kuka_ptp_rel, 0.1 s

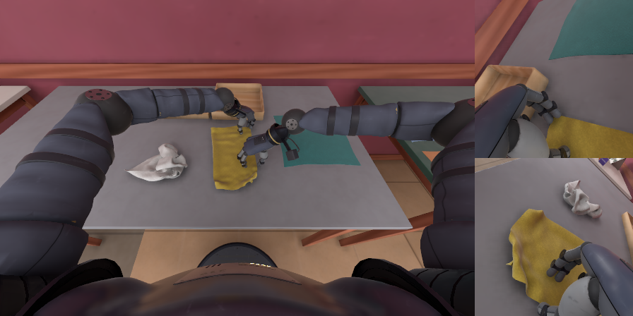R joints 93 39 -113 105 112 -36 -40, 457 -57 19, -1 2 -100, 0 100 2, 37, tips 15 21 124, 23 73 125, 6 73 125, -10 40 66, -21 40 59. L joints 88 13 -107 69 81 -37 22, 646 -36 19, 0 0 -100, -74 67 0, 40, tips 15 -19 124, 24 -74 126, 7 -74 126, -10 -40 66, -21 -39 59. Torso joints 621. Base. Head 0 54. Camera 123 0 522, 58 0 -81, 0 -100 0

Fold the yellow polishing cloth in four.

R: PTP_REL {A1 -0.29, A2 0.03, A3 0.05, A4 -0.23, A5 0.05, A6 0.01, A7 -0.33}
R: GRIP(37.0)
L: PTP_REL {A1 -0.28, A2 -0.24, A3 0.04, A4 -0.51, A5 0.11, A6 0.09, A7 -0.32}
L: GRIP(39.3)
